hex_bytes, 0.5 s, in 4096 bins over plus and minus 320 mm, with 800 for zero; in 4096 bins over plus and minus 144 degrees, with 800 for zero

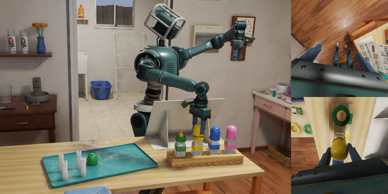R 278 519 1412, 0 100 0, -46 0 89, 50. L 604 231 1994, 0 100 0, -48 0 -88, 110. Base. Camera 689, 1 25 97, 100 -3 0

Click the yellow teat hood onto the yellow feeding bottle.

8007FC81C800800800A32800800800800800800000800800800
